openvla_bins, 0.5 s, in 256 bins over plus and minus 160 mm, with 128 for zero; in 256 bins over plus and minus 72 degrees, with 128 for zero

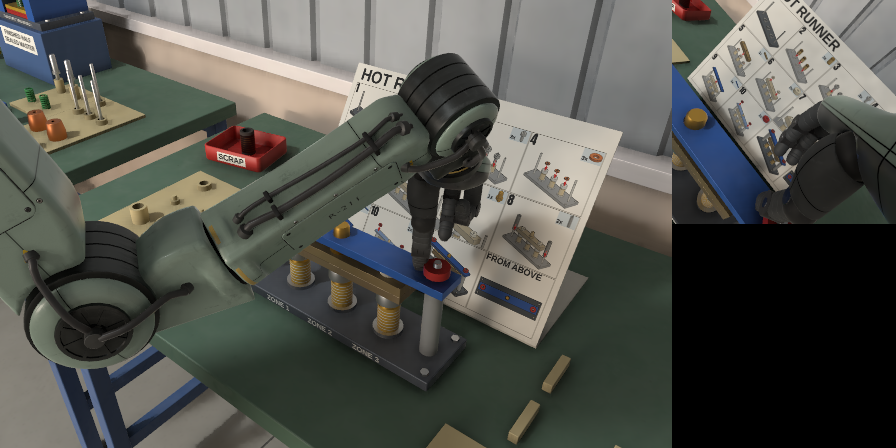R 120 20 756, 0 83 55, 33 -52 78, 49, tips 25 21 149, 31 89 150, 8 88 150, -13 49 80. Base. Camera 597, -1 -83 -56

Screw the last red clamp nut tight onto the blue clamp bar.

142 143 107 128 128 128 102 125 127 128 128 128 128 128 128 128 128 128 128 128 128 128
